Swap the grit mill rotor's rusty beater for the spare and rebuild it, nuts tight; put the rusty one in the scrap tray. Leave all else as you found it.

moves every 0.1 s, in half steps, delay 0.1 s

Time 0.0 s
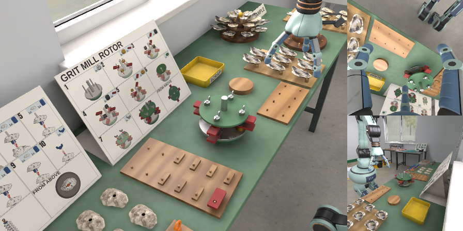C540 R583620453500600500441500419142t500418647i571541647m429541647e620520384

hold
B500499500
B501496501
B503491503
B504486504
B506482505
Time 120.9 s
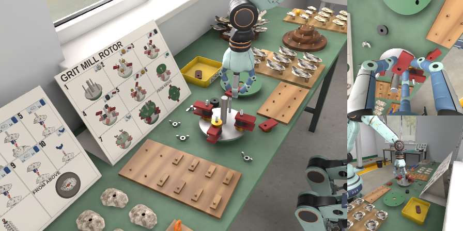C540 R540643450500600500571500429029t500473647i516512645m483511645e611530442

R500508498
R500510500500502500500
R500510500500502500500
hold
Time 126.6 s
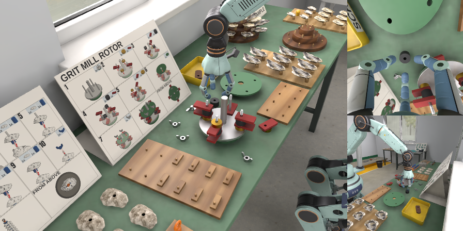C540 R527662471500600500513500401046t500469647i527515647m473515647e594547452

R500506500
hold
hold
hold
R500514500
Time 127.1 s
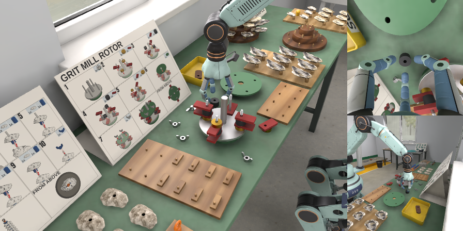C540 R527662471500600500513500401046t500469647i527515647m473515647e593548452

R500526500
R500530500
R500524500
R500516500
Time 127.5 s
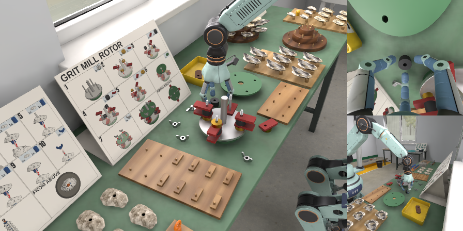C540 R527668471500600500514500401046t500469647i527515647m473515647e591550453

hold
hold
hold
Rt500513500i489494500m510494500
hold
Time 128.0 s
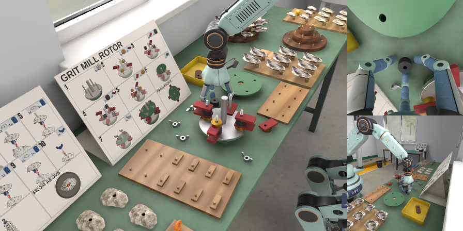C540 R527669471500600500514500401037t500475647i523513647m477513647e591551453

Rt500512500i489494500m510494500
Rt500504498i495497498m504498498
Rt500506496i491495495m508495495
Rt500510494i486492492m514492492
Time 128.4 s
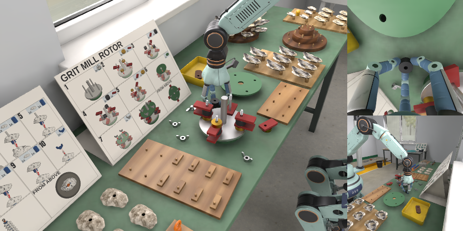C540 R527669471500600500514500401026t500480646i518510647m481511646e591551453

hold
hold
R500490500
R500472500
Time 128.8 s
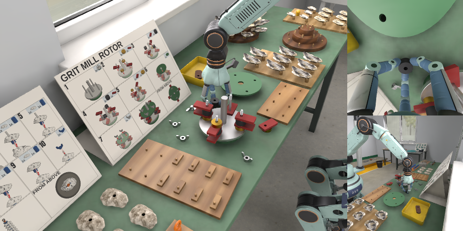C540 R526668471500600500513500401025t500481646i518510646m481511646e591550453

R502452500
R500432500
R500422500
R500420500
